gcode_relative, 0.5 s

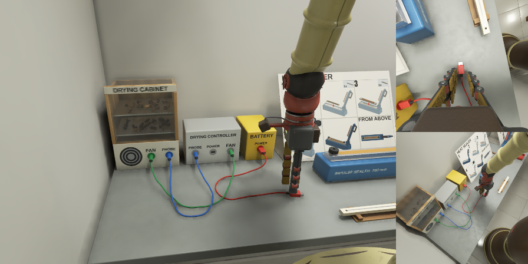R 504 -128 45, -2 -7 -100, -96 29 0, 28. Base. Camera -5 203 461, 89 -13 -44, -14 -99 0

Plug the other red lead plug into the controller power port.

G91 G1 X0.9 Y-1.1 Z-7.1 A0.0 B0.1 C1.2 S27.7
